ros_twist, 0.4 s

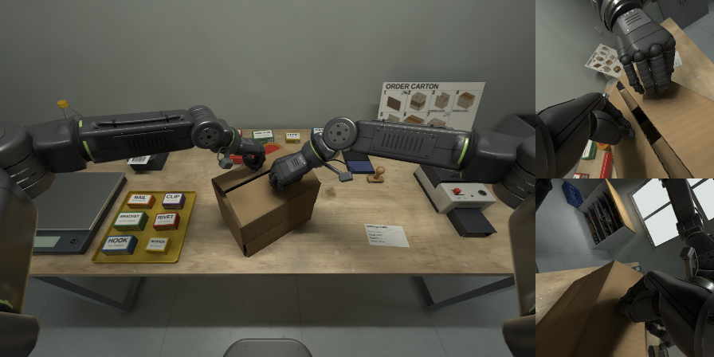R 479 -35 1106, 22 22 -95, -41 91 11, 0, tips 11 43 102, 18 39 104, 3 42 105, -10 42 102, -23 44 92. L 542 34 1109, 3 -4 -100, -51 86 -5, 0, tips 12 -43 101, 17 -31 101, 6 -43 105, -11 -42 102, -24 -74 92. Base. Head 0 49. Camera 133 0 1537, 66 0 -75, 0 -100 0

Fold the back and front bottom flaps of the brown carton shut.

right_twist: {linear: {x: -0.034, y: -0.024, z: 0.051}, angular: {x: 0.00, y: 0.00, z: 0.00}}
right_gripper: {position: 0.000}
right_thumb: {thumb_x: 0.000, thumb_y: 0.000, thumb_z: 0.000}
right_index: {index_x: 0.000, index_y: 0.000, index_z: 0.000}
right_middle: {middle_x: 0.000, middle_y: 0.000, middle_z: 0.000}
right_ring: {ring_x: 0.000, ring_y: 0.000, ring_z: 0.000}
right_little: {little_x: 0.000, little_y: 0.000, little_z: 0.000}
left_twist: {linear: {x: 0.036, y: 0.025, z: 0.059}, angular: {x: 0.00, y: 0.00, z: 0.00}}
left_gripper: {position: 0.000}
left_thumb: {thumb_x: 0.000, thumb_y: 0.000, thumb_z: 0.000}
left_index: {index_x: 0.000, index_y: 0.000, index_z: 0.000}
left_middle: {middle_x: 0.000, middle_y: 0.000, middle_z: 0.000}
left_ring: {ring_x: 0.000, ring_y: 0.000, ring_z: 0.000}
left_little: {little_x: 0.000, little_y: 0.000, little_z: 0.000}
cmd_vel: {linear: {x: 0.000, y: 0.000}, angular: {z: 0.000}}
head: {pan: 0.00, tilt: 0.00}
